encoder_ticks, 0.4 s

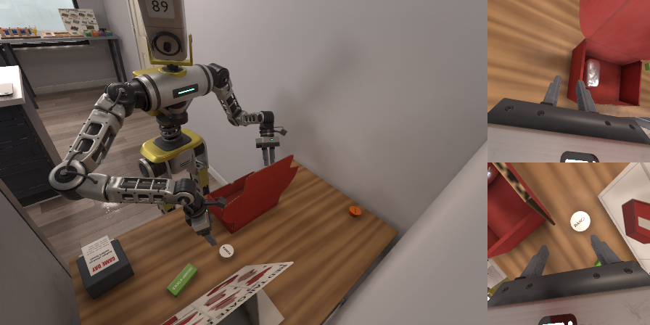R joints 52 54 -68 104 68 -65 -9, 462 -201 902, 22 27 -94, 82 -58 3, 81. L joints -4 31 -1 128 43 -83 13, 402 221 934, 49 -34 -81, -23 -94 25, 30. Torso joints 484. Base. Camera 806 -519 1567, -47 63 -61, 76 65 8
2642,2661,1271,3228,2826,1306,1948,81,2004,2401,2042,3503,2542,1109,2201,30,484,0,0,2048

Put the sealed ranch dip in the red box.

2669,2586,1254,3012,2955,1340,1658,81,2005,2401,2042,3504,2542,1108,2202,30,484,0,0,2048
